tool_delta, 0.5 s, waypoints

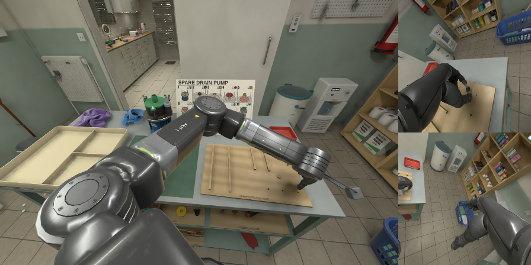R 499 116 -57, 0 100 0, 71 0 71, 96, tips 15 -12 123, 21 106 124, 4 106 125, -13 107 122, -28 104 102. L 381 513 287, 0 100 0, -81 0 -59, 16, tips 15 -25 124, 15 -67 125, 7 -45 63, -10 -42 56, -22 -42 52. Base. Head 45 40. Camera 564, -1 66 75, 100 2 0

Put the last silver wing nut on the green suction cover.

R501499500 L345575433501500462484t501488497i502512497m500500500r500500500l500500500 B500500500
